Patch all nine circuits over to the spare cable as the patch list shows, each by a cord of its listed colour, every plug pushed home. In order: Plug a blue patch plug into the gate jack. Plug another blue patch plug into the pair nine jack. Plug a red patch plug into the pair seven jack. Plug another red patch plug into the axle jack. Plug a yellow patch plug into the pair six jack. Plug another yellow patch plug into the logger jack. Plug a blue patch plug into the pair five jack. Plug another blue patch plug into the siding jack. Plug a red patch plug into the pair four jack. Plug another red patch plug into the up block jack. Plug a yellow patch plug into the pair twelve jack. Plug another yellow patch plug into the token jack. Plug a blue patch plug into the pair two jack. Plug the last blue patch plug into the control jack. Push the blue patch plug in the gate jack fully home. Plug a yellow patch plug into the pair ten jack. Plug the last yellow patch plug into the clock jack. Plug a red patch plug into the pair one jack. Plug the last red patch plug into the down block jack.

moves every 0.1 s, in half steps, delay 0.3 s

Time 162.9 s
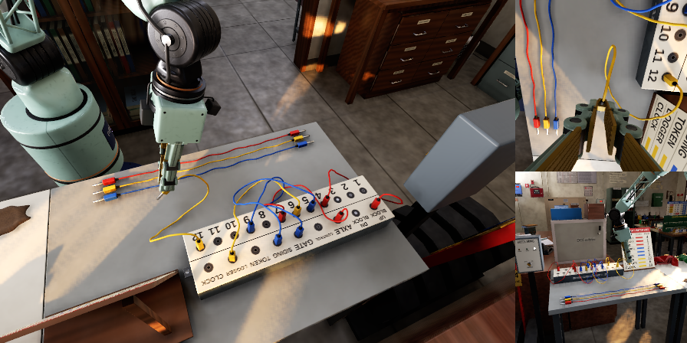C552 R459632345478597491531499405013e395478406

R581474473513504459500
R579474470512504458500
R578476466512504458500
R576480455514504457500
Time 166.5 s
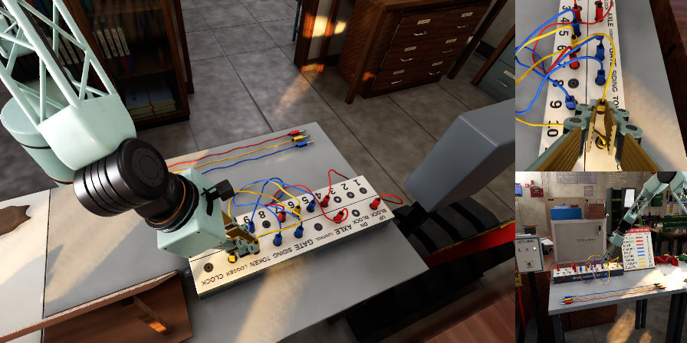C552 R502649313548587514524502403013e401498369

R500512500
R500504500
R500502500
hold
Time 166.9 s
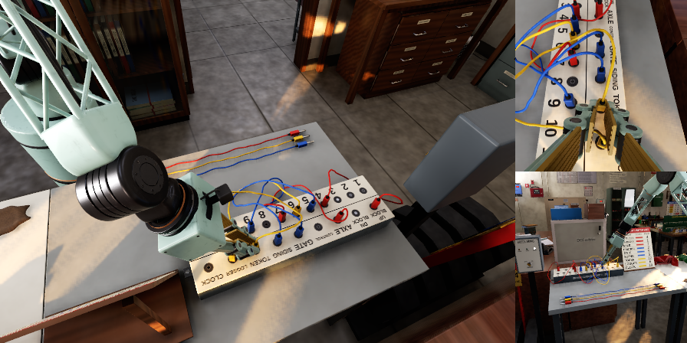C552 R502650313548586514524503403013e401499369

hold
R500502500498500501515
R500502500499500503506
hold
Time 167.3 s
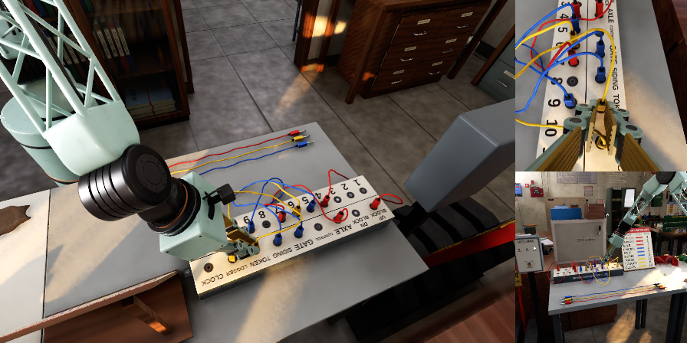C552 R502650313547587514524503403013e401499369

hold
hold
hold
R496494501
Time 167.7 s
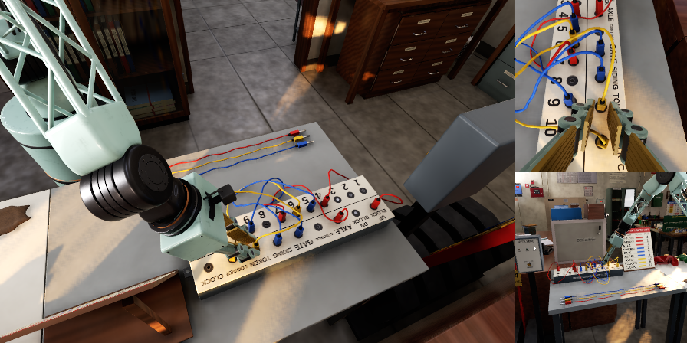C552 R502650313546587514524503403019e402499369

R492484498
R483470497
R477458494
R468442495
